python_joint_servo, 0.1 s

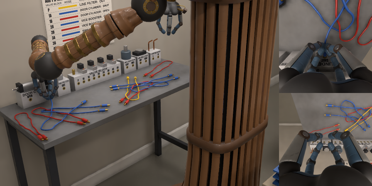R joints 70 61 -72 125 70 -115 -1, 570 -367 274, 11 1 -99, 70 71 8, 33, tips 0 -26 178, 26 0 179, 0 26 179, -26 0 179. L joints 53 60 -84 82 60 -91 -18, 737 369 49, 0 0 -100, -71 70 0, 0, tips 0 8 180, 13 -2 181, 4 -10 174, -10 1 174. Torso joints 385. Base. Camera -836 1109 766, 69 -60 -40, -67 -74 -4
right.servo_j([1.221, 1.072, -1.250, 2.183, 1.214, -2.012, -0.023])
right.gripper.move(0.033)
right.move_thumb(0.000, -0.026, 0.178)
right.move_index(0.026, 0.000, 0.179)
right.move_middle(0.000, 0.026, 0.179)
right.move_ring(-0.026, 0.000, 0.179)
left.servo_j([0.922, 1.051, -1.461, 1.435, 1.039, -1.595, -0.306])
left.gripper.move(0.000)
left.move_thumb(0.000, 0.008, 0.180)
left.move_index(0.013, -0.002, 0.181)
left.move_middle(0.004, -0.010, 0.174)
left.move_ring(-0.010, 0.001, 0.174)
torso.move(0.385)
base.move(0.000, 0.000, 0.000)

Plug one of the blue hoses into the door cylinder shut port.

left.servo_j([0.969, 1.030, -1.474, 1.517, 0.982, -1.553, -0.278])
left.move_thumb(0.000, -0.022, 0.159)
left.move_index(-0.030, 0.000, 0.147)
left.move_middle(0.000, 0.018, 0.153)
left.move_ring(0.018, 0.000, 0.152)
